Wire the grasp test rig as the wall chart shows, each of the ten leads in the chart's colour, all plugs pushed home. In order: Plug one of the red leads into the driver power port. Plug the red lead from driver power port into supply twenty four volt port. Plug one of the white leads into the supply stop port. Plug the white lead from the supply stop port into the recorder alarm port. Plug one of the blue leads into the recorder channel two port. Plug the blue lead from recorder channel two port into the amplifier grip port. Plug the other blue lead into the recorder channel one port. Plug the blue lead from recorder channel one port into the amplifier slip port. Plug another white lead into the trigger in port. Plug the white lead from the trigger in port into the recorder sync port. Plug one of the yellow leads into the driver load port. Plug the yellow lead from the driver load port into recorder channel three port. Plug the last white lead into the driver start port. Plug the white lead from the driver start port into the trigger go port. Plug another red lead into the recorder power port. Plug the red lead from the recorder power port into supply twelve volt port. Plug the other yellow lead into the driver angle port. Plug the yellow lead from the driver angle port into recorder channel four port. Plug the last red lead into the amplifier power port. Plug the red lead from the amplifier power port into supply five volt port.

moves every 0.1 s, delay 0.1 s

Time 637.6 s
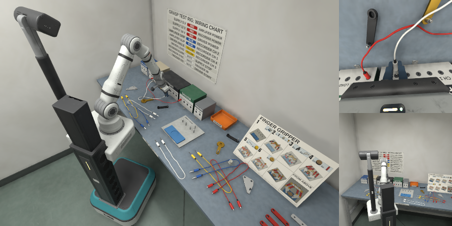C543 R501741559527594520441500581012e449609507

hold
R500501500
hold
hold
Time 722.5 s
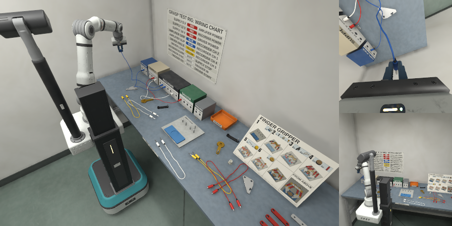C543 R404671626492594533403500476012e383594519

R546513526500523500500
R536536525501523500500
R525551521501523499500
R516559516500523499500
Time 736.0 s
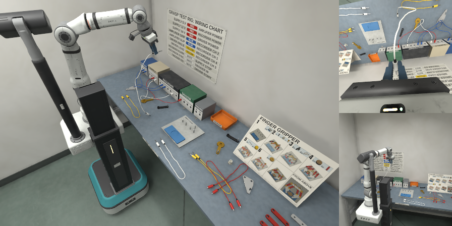C543 R484626508529594519445500583012e376587484

R525557490
R528556490
R529556490
R529556490
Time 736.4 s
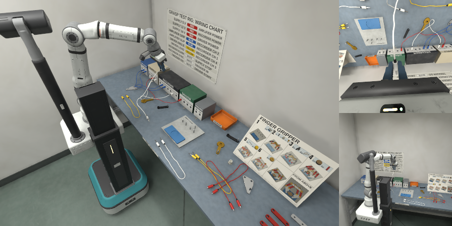C543 R495652504527594520441500581012e385587484

R528555490
R528555490
R529555490
R529556489
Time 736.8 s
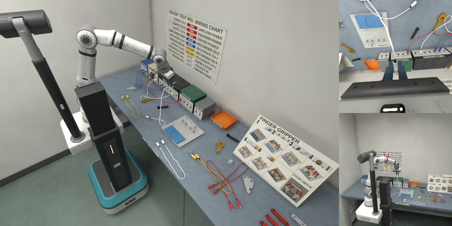C543 R508677499528594520441500581012e401591485

R529556489500500500500
R529555490
R530555493
R530556495
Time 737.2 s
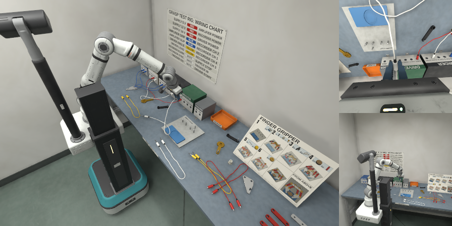C543 R520701495527594520441500581012e421599484

R531556499
R531555504
R530551509
R528547513
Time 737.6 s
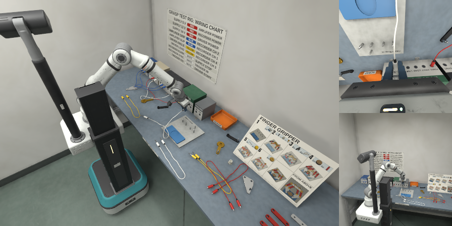C543 R534726494527594520441500581012e441613483

R524537513
R518527512
R510513508
hold
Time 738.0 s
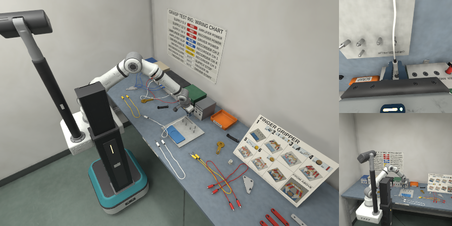C543 R543741499527594520441500581012e453627486

R500499501
hold
hold
R504501503499500501500
R509502506
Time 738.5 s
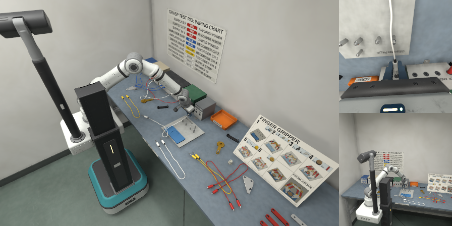C543 R543741500528594520441500581012e454628486

R509502506
R506501504
R505499504
R506499505
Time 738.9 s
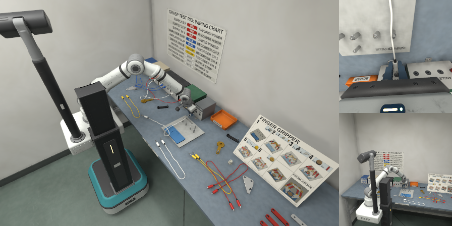C543 R546742502527594519441500581012e456631488

R509500507
R513499510
R513499510
R514499511
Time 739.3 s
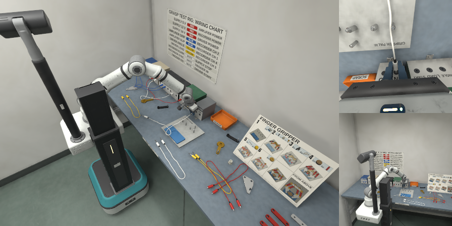C543 R549742504526595519441500581012e458634489

R514499511
R515499511
R510498508
hold
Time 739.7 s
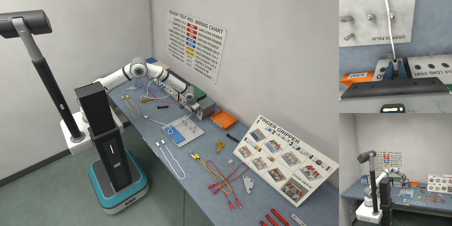C543 R553742506525595519441500581012e459637491

hold
R506498505
R503498503
R500498500
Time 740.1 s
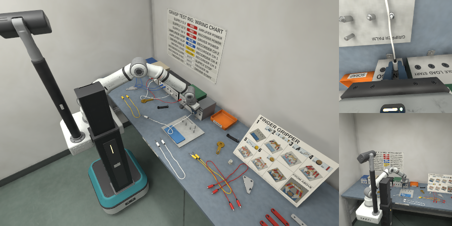C543 R553742506525595518441500581012e460637491

R499498500
hold
hold
R499498500500500500516
hold
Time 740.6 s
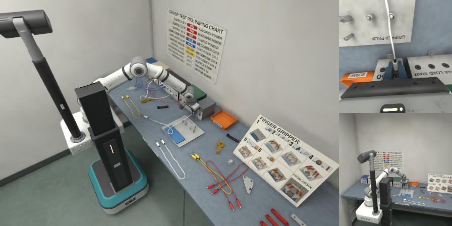C543 R553742506526595519441500581012e459636490

hold
hold
hold
hold
hold
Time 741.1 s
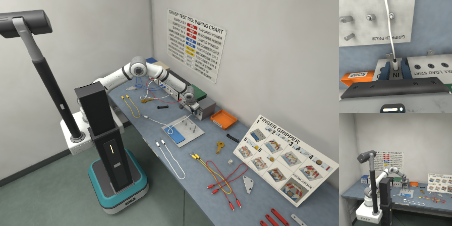C543 R553742506527595519441500581028e459636490

hold
R492485496
R483470491500497500500
R470464490500489500500
R460467492500480500500
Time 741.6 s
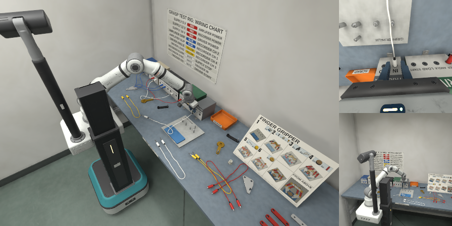C543 R547733504526594520438500579028e455630489

R455474497500473501500
R452481499500469501500
R452488501501468501500
R451492502501468501500
